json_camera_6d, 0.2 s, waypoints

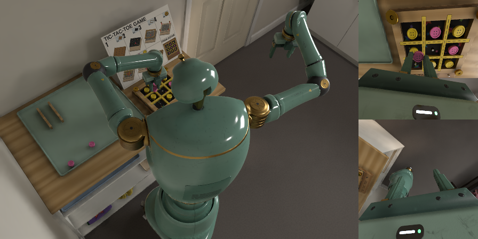R 479 -308 1508, -5 52 85, 100 -2 8, 75. L -124 -161 1605, -6 53 84, 89 -36 29, 27. Base. Camera 1386, 5 -53 -85
{"right": {"position": [0.479, -0.308, 1.508], "rotation": [-0.062, -0.854, 0.517, 0.997, -0.025, 0.079], "gripper": 0.075}, "left": {"position": [-0.124, -0.161, 1.605], "rotation": [-0.456, -0.766, 0.454, 0.888, -0.359, 0.287], "gripper": 0.027}, "base": [0.000, 0.000, 0.000]}

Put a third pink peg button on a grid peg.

{"right": {"position": [0.479, -0.307, 1.508], "rotation": [-0.062, -0.851, 0.521, 0.997, -0.025, 0.078], "gripper": 0.075}, "left": {"position": [-0.099, -0.174, 1.616], "rotation": [-0.436, -0.775, 0.458, 0.899, -0.347, 0.269], "gripper": 0.021}, "base": [0.000, 0.000, 0.000]}
